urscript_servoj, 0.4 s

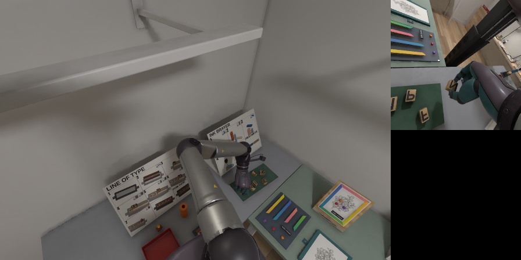R joints 8 95 -62 78 57 85 131, 313 -313 93, -3 2 -100, -88 47 3, 13, tips 15 26 124, 15 64 125, 6 45 63, -10 43 56, -22 42 51. Torso joints 879. Base. Camera 17 115 970, 65 -32 -69, -44 -90 0
servoj([0.1373, 1.6609, -1.0860, 1.3543, 0.9917, 1.4901, 2.2859])
rq_move(220)
set_thumb([0.015, 0.026, 0.124])
set_index([0.015, 0.064, 0.125])
set_middle([0.006, 0.045, 0.063])
set_ring([-0.010, 0.043, 0.056])
set_little([-0.022, 0.042, 0.051])
set_torso([0.879])
set_base([0.000, 0.000, 0.0000])

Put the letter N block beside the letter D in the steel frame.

servoj([-0.3133, 1.6311, -0.9938, 1.7226, 0.9529, 1.3215, 2.1212])
rq_move(255)
set_thumb([0.016, 0.040, 0.121])
set_index([0.017, 0.050, 0.121])
set_little([-0.021, 0.041, 0.051])
set_base([0.000, 0.000, -0.0003])
